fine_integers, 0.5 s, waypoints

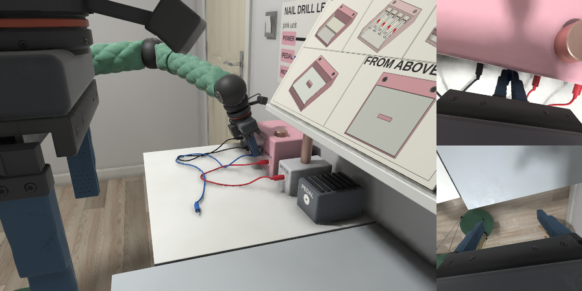R 475 -665 279, 0 0 -100, 0 -100 0, 110. L 854 -66 52, 38 1 -93, 1 -100 0, 10. Base. Camera 531 -870 411, 23 90 -37, 97 -25 -1
47521,-66539,27908,-31380,3,-63,11000,85431,-6560,5155,-30791,-207,-6035,1022,0,0,0

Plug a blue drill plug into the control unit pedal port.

47507,-66551,27908,-31380,3,-74,11000,85320,-6574,5178,-30826,-219,-6118,3622,-1,-4,-4
